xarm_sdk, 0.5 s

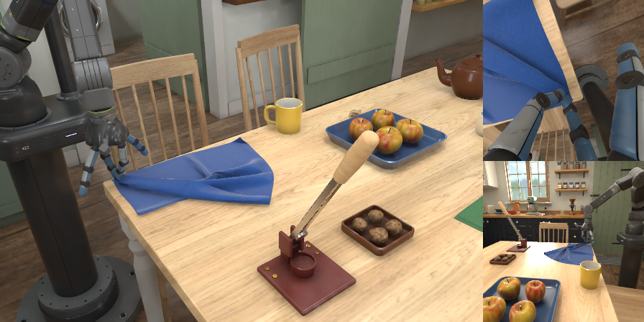R 442 131 38, 1 1 -100, -92 -40 -1, 0, tips 0 -7 149, 103 0 138, -2 6 151, -103 0 138. Camera 1381 -106 603, -72 47 -51, 56 82 -4
arm.set_servo_cartesian([441.8, 131.3, 38.4, -179.2, 0.4, -66.4])
arm.set_gripper_position(0)
arm.move_thumb(0.0, -7.0, 149.2)
arm.move_index(103.2, 0.0, 138.1)
arm.move_middle(-2.4, 6.3, 151.4)
arm.move_ring(-102.9, 0.0, 137.9)

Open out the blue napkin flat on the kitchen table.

arm.set_servo_cartesian([434.2, 130.0, 31.0, -179.8, -0.1, -66.2])
arm.set_gripper_position(2)
arm.move_thumb(0.0, 2.2, 144.6)
arm.move_index(103.5, 0.0, 137.5)
arm.move_middle(-0.3, -5.4, 145.4)
arm.move_ring(-102.7, 0.0, 137.6)
